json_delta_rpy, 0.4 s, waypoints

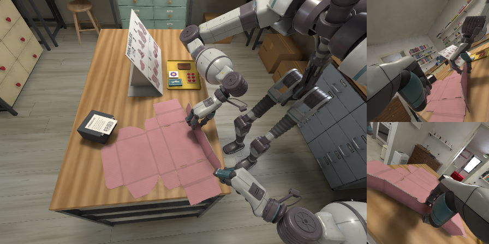R 582 -29 872, 19 -2 -98, 98 -10 19, 16, tips 22 35 153, 30 73 155, 6 71 155. L 654 233 965, 28 -61 -74, -31 68 -67, 0, tips 30 -54 100, 26 -60 154, 8 -54 93. Base. Camera 885 335 1574, -30 -48 -83, -89 45 6

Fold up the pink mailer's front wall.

{"right": {"position": {"x": 0.0, "y": 0.1, "z": 0.0}, "grip": 0.01, "thumb": {"thumb_x": 0.1, "thumb_y": 7.7, "thumb_z": 0.0}, "index": {"index_x": 0.0, "index_y": -9.1, "index_z": 0.1}, "middle": {"middle_x": 0.0, "middle_y": -6.9, "middle_z": -0.9}}, "left": {"thumb": {"thumb_x": 0.0, "thumb_y": -0.1, "thumb_z": 0.0}, "index": {"index_x": -0.2, "index_y": -0.4, "index_z": 0.1}, "middle": {"middle_x": 0.0, "middle_y": 0.0, "middle_z": -0.1}}, "base": {"forward": 0.1, "left": -0.1, "turn_left": 0.0}}
